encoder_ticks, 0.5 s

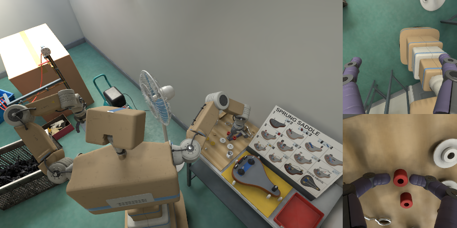R joints 108 34 128 80 45 21 44, 276 -632 13, 0 0 -100, -31 95 0, 28, tips 0 -22 130, 0 22 131. L joints 134 34 -105 117 -84 36 -100, 331 238 264, 0 0 -100, 0 -100 0, 126, tips 0 75 146, 0 -74 147. Torso joints 498. Base. Camera -414 -197 1203, 63 -3 -77, -13 -99 -7
3271,2433,3504,2960,2559,2282,2549,28,0,-22,130,0,22,131,3571,2435,859,3379,1098,2453,915,126,0,75,146,0,-74,147,498,0,0,2048

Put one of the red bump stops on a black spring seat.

3272,2433,3504,2960,2559,2282,2549,15,0,-17,130,0,13,131,3571,2435,859,3379,1098,2453,915,126,0,75,146,0,-74,147,498,0,0,2048
